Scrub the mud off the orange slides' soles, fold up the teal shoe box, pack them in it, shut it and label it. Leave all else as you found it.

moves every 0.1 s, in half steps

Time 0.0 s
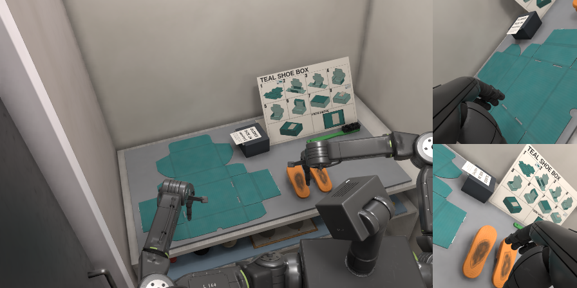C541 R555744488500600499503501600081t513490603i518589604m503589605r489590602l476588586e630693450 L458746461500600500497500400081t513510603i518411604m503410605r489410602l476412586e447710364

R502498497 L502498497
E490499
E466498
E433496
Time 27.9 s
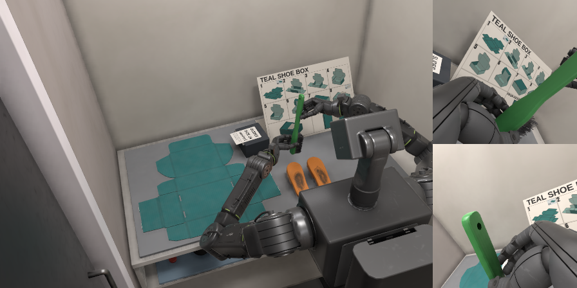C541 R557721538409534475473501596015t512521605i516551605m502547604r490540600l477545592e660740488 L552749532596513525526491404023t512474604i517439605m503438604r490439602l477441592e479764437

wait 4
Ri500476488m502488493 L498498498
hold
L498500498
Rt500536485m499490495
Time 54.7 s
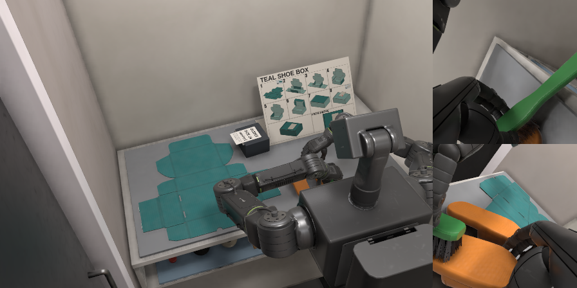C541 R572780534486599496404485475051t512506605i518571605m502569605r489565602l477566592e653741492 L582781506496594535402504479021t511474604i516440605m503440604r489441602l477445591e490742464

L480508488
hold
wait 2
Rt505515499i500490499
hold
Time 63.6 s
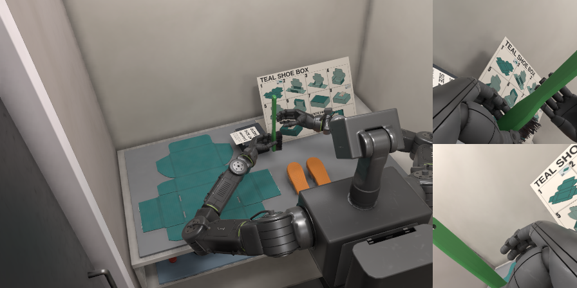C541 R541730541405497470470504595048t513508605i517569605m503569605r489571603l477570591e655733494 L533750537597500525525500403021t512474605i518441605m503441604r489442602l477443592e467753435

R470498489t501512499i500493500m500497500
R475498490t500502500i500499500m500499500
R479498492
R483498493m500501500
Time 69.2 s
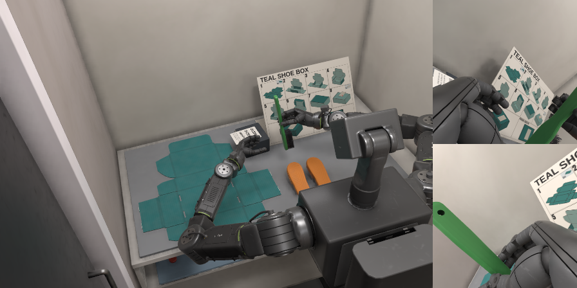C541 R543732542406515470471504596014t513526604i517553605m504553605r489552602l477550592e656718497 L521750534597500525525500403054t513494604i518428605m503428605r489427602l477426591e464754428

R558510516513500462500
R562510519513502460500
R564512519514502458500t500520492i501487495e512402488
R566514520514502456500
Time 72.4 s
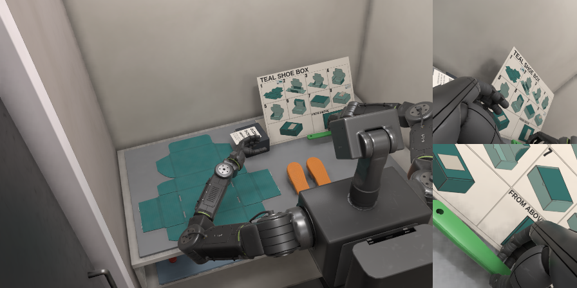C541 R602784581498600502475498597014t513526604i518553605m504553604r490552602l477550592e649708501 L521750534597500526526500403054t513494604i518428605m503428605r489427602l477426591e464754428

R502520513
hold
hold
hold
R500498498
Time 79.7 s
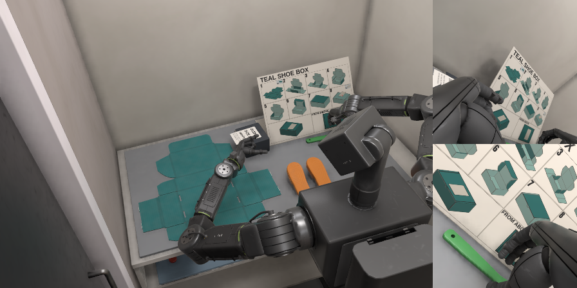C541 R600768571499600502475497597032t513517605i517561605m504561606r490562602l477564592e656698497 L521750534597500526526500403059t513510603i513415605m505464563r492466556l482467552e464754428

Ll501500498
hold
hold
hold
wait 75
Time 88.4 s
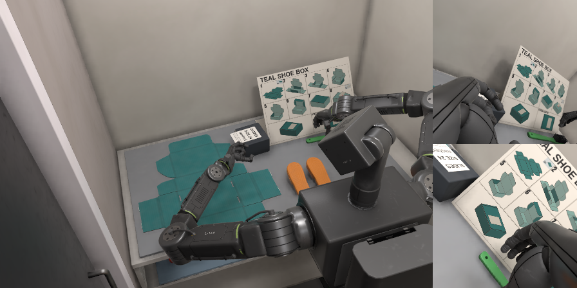C541 R582760557499600502454498589052t513507605i517572606m503572606r490572602l477573592e655693496 L510751524593524527528502404025t513487593i513435594m505463562r492466554l482467549e453740420

R409462429500466500500l500501500e467474507 L443498444492498538500t500500497i500500496m500500501l500500501e456408454
R406464429499466501500l500501500 L443498441494498539500t500501498i500500498m500500501r500500501l500500501
R411470431497466500500 L443498441492496541500i500500499
R412476435497468500500 L443498441492496541500
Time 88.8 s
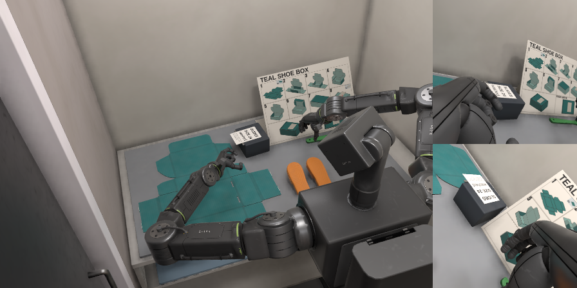C541 R567754546500600501438499578052t513507605i517572606m503572606r490572602l477574592e650689498 L500752515585546528529505404025t513487590i513434591m505464563r492466555l482467550e446725412

R412486438499468499500 L446500444492496541500
R410494442500468500500e442494517 L450502445492498538500
R408502442500468500500 L453502448492498538500
R408506439499466501500 L457502450494498537500
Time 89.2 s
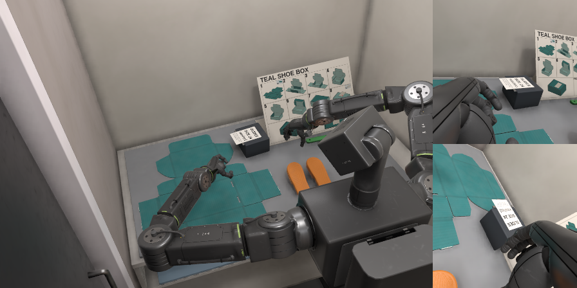C541 R551753536500600501425499566052t513507605i517572606m503572606r490572602l477574592e641688500 L491753506572564527529507405026t513487590i513434591m505464563r492466555l482467550e444717402

R408510439499466501500e430504514 L463504450494498537500
R408510442499466501500 L467508451494498534500
R406512443500466500500 L468514450494498534500
R408516445500466500500 L468522447494498534500
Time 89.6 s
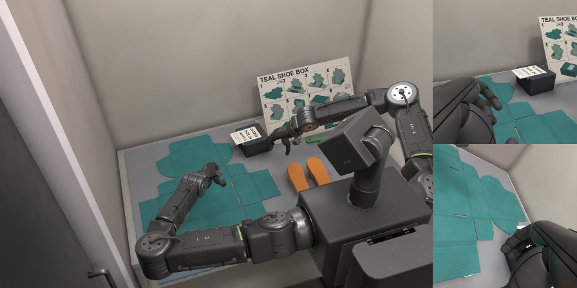C541 R536755527500600500413500550052t512507605i517572606m503572606r490572602l477574592e629689502 L484755498557578526529510405026t513487590i513434591m505464563r492466555l482467550e444713394

R408518448500466500500 L470528443494498537500
R410520450499468501500e421526504 L471534442492498538500
R413522453499470501500 L471536442492496538500
R417524455499472501500 L471540442494496537500
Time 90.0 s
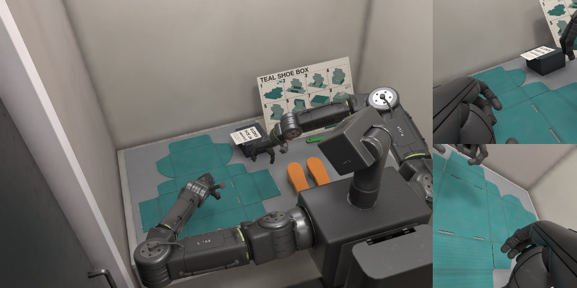C541 R520759519501600499406501533052t513507605i517572606m503572606r490572602l477574592e616693503 L478762489539589523528513405026t513487590i513434591m505464563r492466555l482467550e445709387

R423528458500476500500 L471542442494496537500
R427528459501478501500 L474544442494498537500
R430534465501482501500 L477544444494498534500
R433542468501484501500e430540485 L478544446492498532500
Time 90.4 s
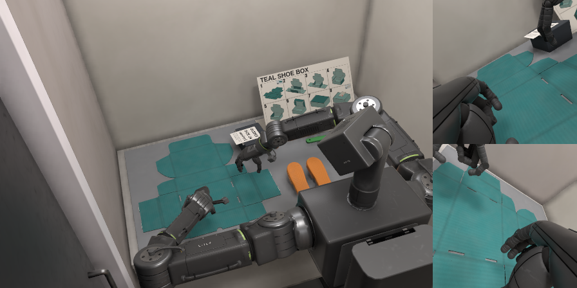C541 R508764513501600500402501521052t513507605i517572606m503572606r490572602l477574592e604699502 L472769479520596521527515405026t513487590i513434591m505464563r492466555l482467550e447707381

R435556471500486500500 L482542450494498531500
R438568474500486500500e437578481 L484540454494498528500e504500490
R444576476500488503500e444600479 L485536459497498525500
R451578481500490503500e452608474 L485532464497498523500
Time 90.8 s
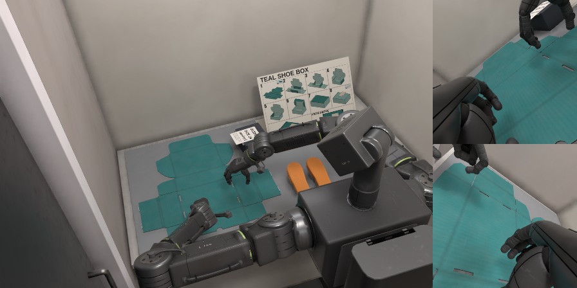C541 R497776508501600499401501513052t513507605i517572606m503572606r490572602l477574592e593710499 L469776472504598518526517405026t513487590i513434591m505464563r492466555l482467550e448706378

R459568487501492501500e458596471 L488526470497498520500
R468554490 L492518474497498514500
R482534493 L497512483
R493516496501498501500e487526487 L500504492499500504500
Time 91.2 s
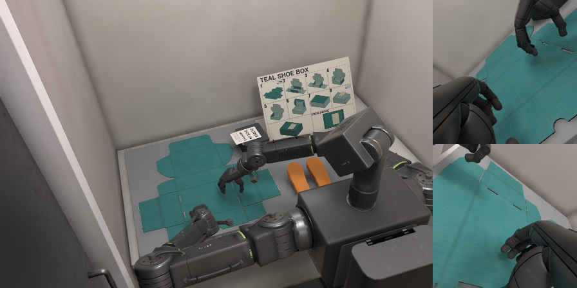C541 R491784507501600499400501510052t513507605i517572606m503572606r490572602l477574592e587723495 L467779468496598517526517405026t513487590i513434591m505464563r492466555l482467550e448706376

hold
hold
hold
hold
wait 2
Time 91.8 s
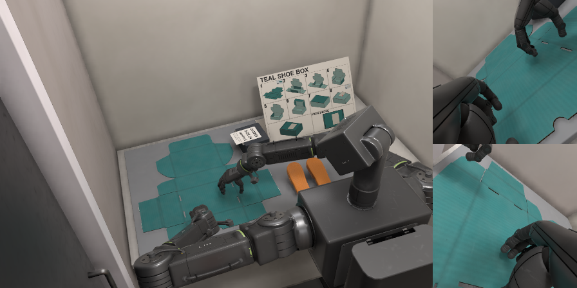C541 R491785507501600500400501509052t513507605i517572606m503572606r490572602l477574592e587725494 L467780468496599517525517405026t513487590i513434591m505464563r492466555l482467550e448706377

R503498500
R504498501 L504498499
hold
R504498499
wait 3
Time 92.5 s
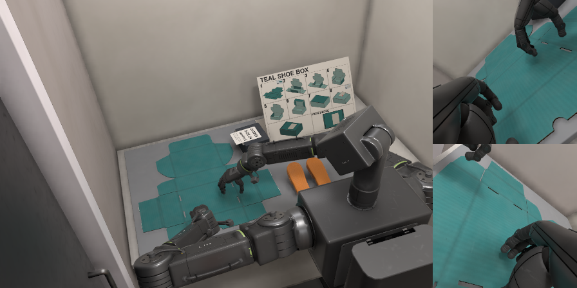C541 R491785507501600500400501509052t513507605i517572606m503572606r490572602l477574592e587725495 L467780468496599517525517405026t513487590i513434591m505464563r492466555l482467550e448706377

R503502497 L501510499
R500508497e496516496 L500520500
R500514497 L501532501497500500500
R500518497e493528490 L500540503
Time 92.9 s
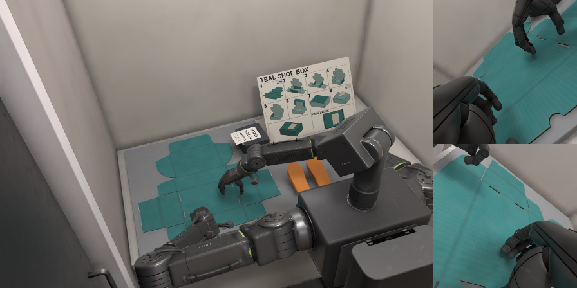C541 R491786507501600500400501509052t513507605i517572606m503572606r490572602l477574592e587726494 L467783468496599516525516405026t513487590i513434591m505464563r492466555l482467550e448707378

R500518497 L500546503496500499500
R500518497e493528487 L500548503
R500516497 L500544503497500500500
R500514497e495524489 L499534501497500500500
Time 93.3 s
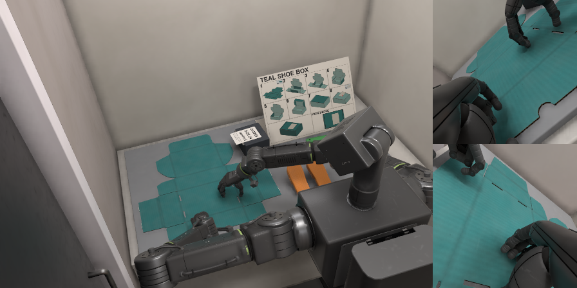C541 R491789507501600499400501509052t513507605i517572606m503572606r490572602l477574592e586730493 L466791469497599514525514404026t513487590i513434591m505464563r492466555l482467550e446710382

L500520500
hold
Rm500501500
hold
Rm500501500
hold
L501500501
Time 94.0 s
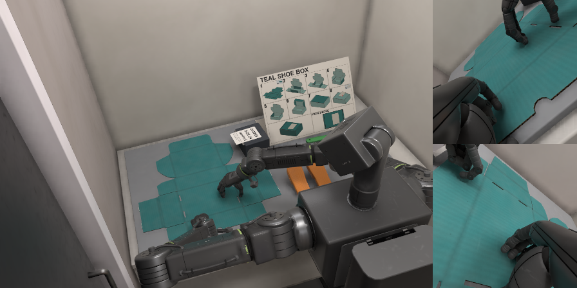C541 R491790507501600500400501509052t512507605i517572606m503571605r490572602l477574592e586732492 L466793469497599513525514404026t513487590i513434591m505464563r492466555l482467550e446711384

Rt500500499m500502500 L501502504
L500504508
R503502497i501500500 L497504511t501501500
L497502514t501501501
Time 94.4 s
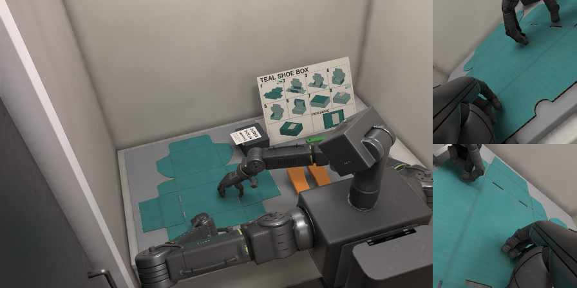C541 R491790507500600500400500509053t512507604i517572605m503573605r490572602l477574592e586732492 L466793470497599513525513404026t513487590i513434591m505464563r492466555l482467550e446712385

Rt500500501 L497502517
Rm500500501 L497504517t501500501
L497504517
L497504514
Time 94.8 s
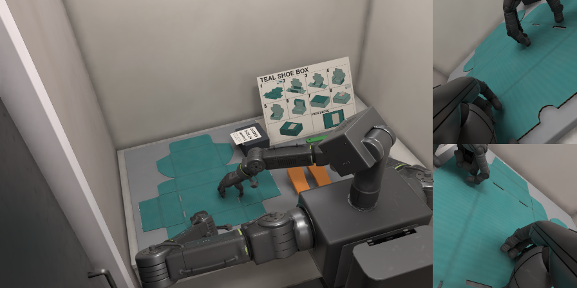C541 R491790506501600500400501509053t512507605i518572605m503573605r490572602l477574592e586732492 L465793472497599513525513404027t513488591i513434591m505464563r492466555l482467550e446713386

L497504514
Ri499500500 L497504511t500499500
hold
hold
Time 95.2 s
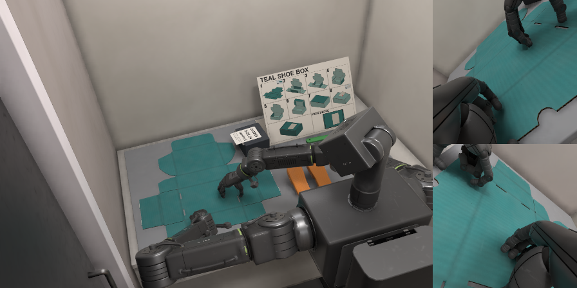C541 R491790507500600500400500509053t512507605i518572605m503572605r490572602l477574592e586732492 L465793474497599513525513404027t513488591i513434591m505464563r492466555l482467550e445713387

Rm501499500
Rt501505500i500497500m501498500 Lt500498500
Rt501509500i500495500m500497500
hold
R501504499t501506500i500498500m500498500 L501500501
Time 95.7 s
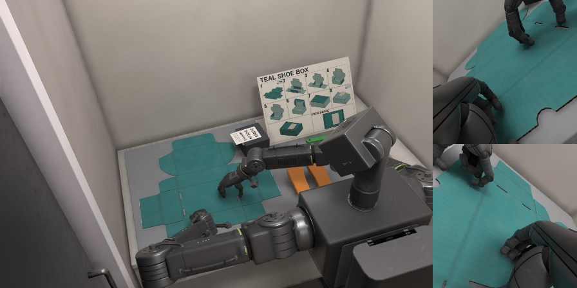C541 R491790506501600500400501509046t512511605i517568605m503571605r490572602l477574592e586732492 L465793474497599513525513404026t513488590i513434591m505464563r492466555l482467550e445713388

R503506500t500502500i500501500 L501496501
Rt500501500i500502500m500501500 L501488501t501498500
Rt500500499 L501482501
Rt500499500i500503500 L501480501
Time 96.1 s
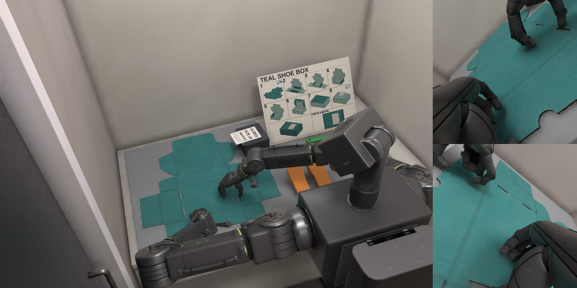C541 R491790507501600500400501509046t513511604i517568605m503571605r490572602l477574592e586732492 L465791474497599513525514404025t514486591i513434591m505464563r492466555l482467550e445713387

Rt500498500 L501484501t500499500
L501490501t500501500
hold
Rt500497500
hold
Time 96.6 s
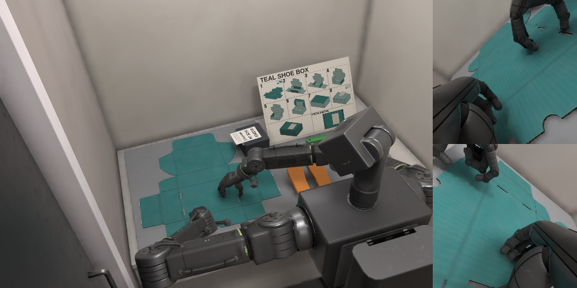C541 R491790507501600500400501509047t513510604i517569605m503571605r490572602l477574592e586732492 L465790475497599513525514404026t514487591i513434591m505464563r492466555l482467550e446712386

L501498499
hold
Ri500503500 L503498492501500501500
L505498482507500502500
R503506497 L509498466511500503500
R503506494 L514498454515500505500
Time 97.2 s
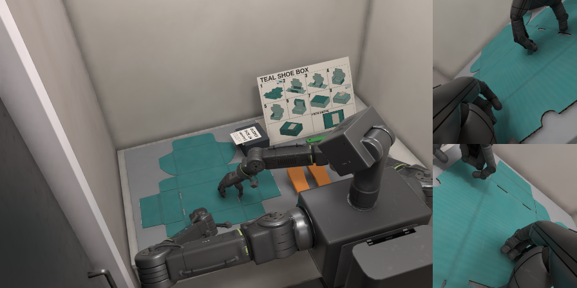C541 R491790507501600500400501509048t513510604i517570605m503570605r490572602l477574592e586732492 L465790472496599516525517405026t514487591i513434591m505464563r492466555l482467550e446711384

R504506487 L517498442520500506500
R506504480 L519498434523500506500
R509504472 L520500431524500505500
R510506465 L521500435524500505500
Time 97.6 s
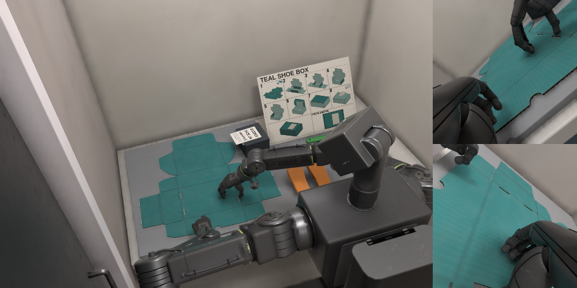C541 R491790505501600500400501509050t511509604i517572605m503571605r490572602l477574592e587732493 L467790463492596528525529408026t514487591i513434591m505463563r492466555l482467550e448707377

R512506461500498500500e514520500 L519506440523500506500
R512506458 L518514444523500506500
R511506454 L518524449521502505500
R511506454499498499500 L515530458518502505500
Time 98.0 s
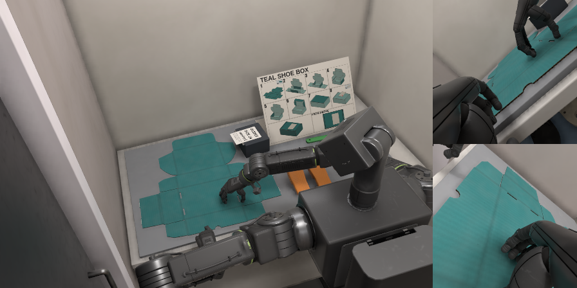C541 R493790498501600500400501508051t510508604i517572605m503572605r490572602l477574592e589734493 L470791453489591540524541412026t514487591i513434591m505463563r492466555l482467550e449707374

R512506452 L513528468514502503500
R514504451499498499500 L507518482
R514504451
R512506452500498500500 L503502497
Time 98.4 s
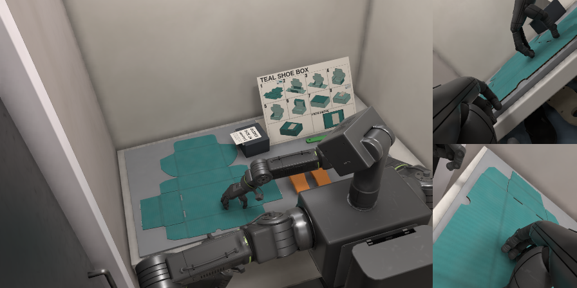C541 R494790491501600500400501508051t512508604i517572605m503572605r490572602l477574592e591735494 L471795450488588546523547415026t514487591i513434591m505463563r492466555l482467550e448709377

R511506454
R512506458499498499500e506520494
R510506465499498499500
R509504472e504526490
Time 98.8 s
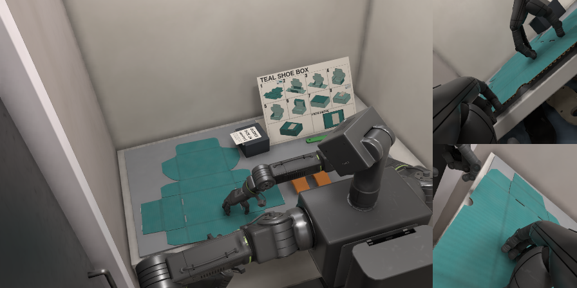C541 R495790484501600500400501507051t511508604i517572605m503572605r490572602l477574592e592737493 L471795450488588545523547415026t514487591i513434591m505463563r492466555l482467550e448709377

R506504480
R504504487
hold
hold
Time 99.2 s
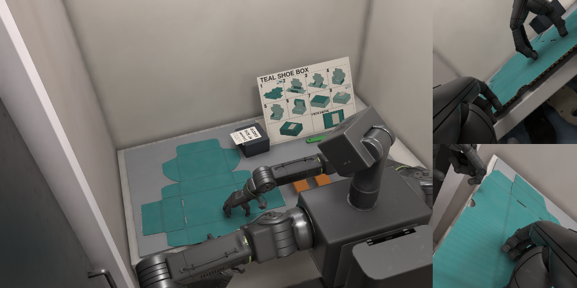C541 R496790482501600500400501506052t512508604i517572605m503572605r490572602l477574592e593739492 L471795450488588545523547415026t514487591i513434591m505463563r492466555l482467550e448709377

hold
R501496499t501498500i500501500m501502500r500502500l500501500
R499486504t501491501i500507501m501508501r500508501l500507498
R496478513t501484500i500512501m501515501r500512501l500511496
R493476521t500485498i500512499m500515500r500514500l500511495
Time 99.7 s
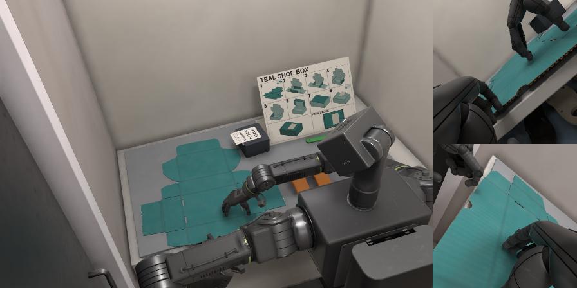C541 R495788484501600500400501506075t513495605i517582606m504583606r490582603l477582589e592738493 L471795450488588545523547415026t514487591i513434591m505463563r492466555l482467550e448709377

R488482531t500491498i500509498r500510499
R482490545l500504498
R475496558
R471500565
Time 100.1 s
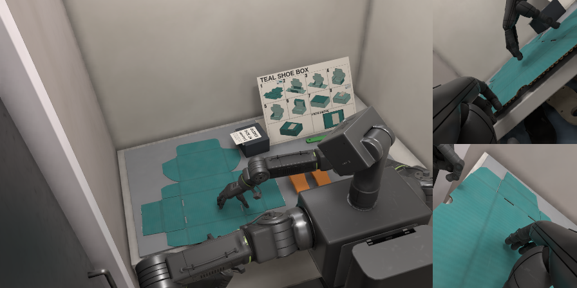C541 R491786491502600499400502506081t512490603i517589604m503589605r489590602l477588586e590736492 L471795450488588545523547415026t514487591i513434591m505463563r492466555l482467550e448709377

R472502563
R476502553
R482506539
R491514525501500501500
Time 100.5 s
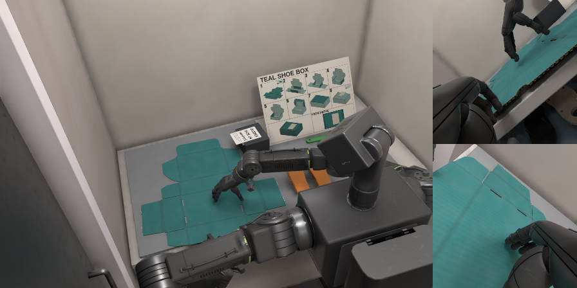C541 R487787500502600499400502506081t512490603i517589604m503589605r489590602l477588586e584735489 L471795450488588545523547415026t514487591i513434591m505463563r492466555l482467550e448709377

R496520513
R498520507
R499514504
hold
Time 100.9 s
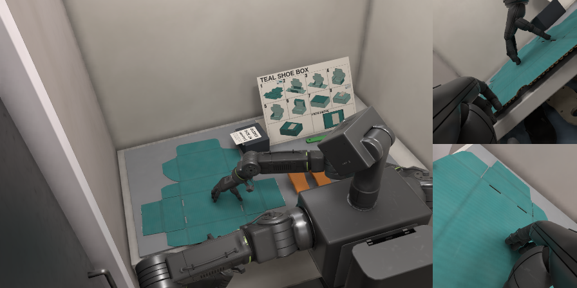C541 R486790502501600499400501506081t512490603i517589604m504588605r489590602l477588586e582736488 L471795450488588545523547415026t514487591i513434591m505463563r492466555l482467550e448709377

hold
Rm499502500
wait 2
R504504499500500503500m499503500
R504504499500500508500
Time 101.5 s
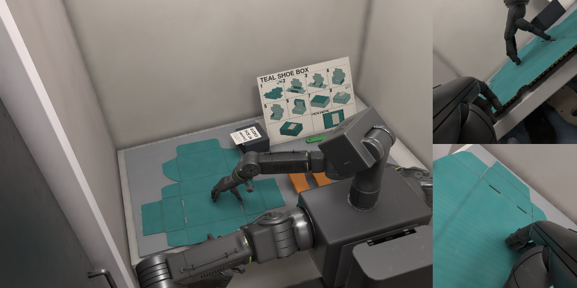C541 R486790502499600500400499506081t512490603i517589604m504588605r489590602l477588586e582737488 L471795450488588545523547415026t514487591i513434591m505463563r492466555l482467550e448709377

R504504496500500508500m499504501
R506502489
R507502479500498503500m500499500
R508504470
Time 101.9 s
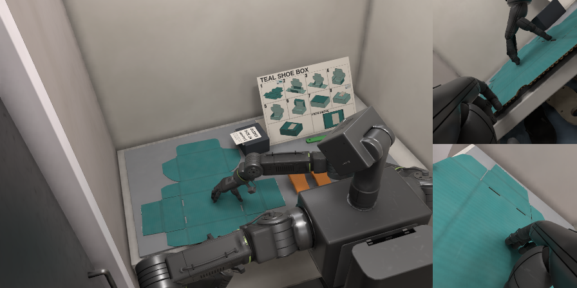C541 R486790500496600500400496505081t510489603i517589604m503592606r489590602l477588586e585738489 L471795450488588545523547415026t514487591i513434591m505463563r492466555l482467550e448709377

R509504463500496500500t503501501
R509504461500494500500t505501501
R511504456t506502501
R511504454499494501500t507502501e511504506
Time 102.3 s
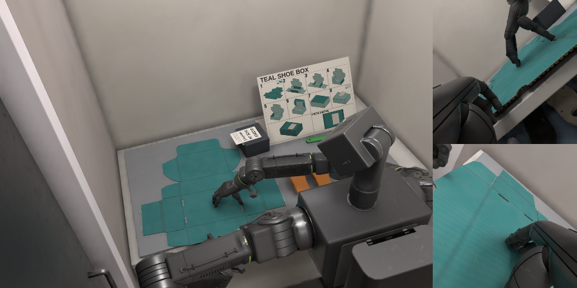C541 R487790495496600500400496503081t509488602i517589604m503590605r489590602l477588586e586739489 L471795450488588545523547415026t514487591i513434591m505463563r492466555l482467550e448709377

R511502454
R509502458499496501500t508503502
R508502465499496501500
R506504472
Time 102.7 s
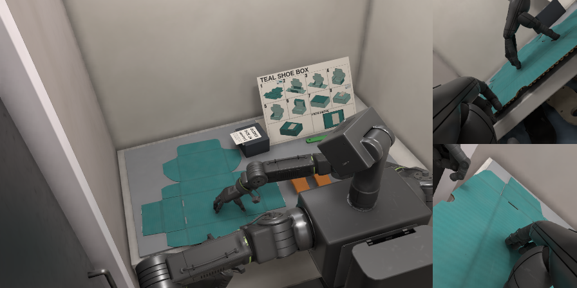C541 R488790488497600500400497500081t512488603i517589604m503590605r489590602l477588586e588739490 L471795450488588545523547415026t514487591i513434591m505463563r492466555l482467550e448709377

R506504480t506504501
hold
hold
R501504496500500503500t505504502
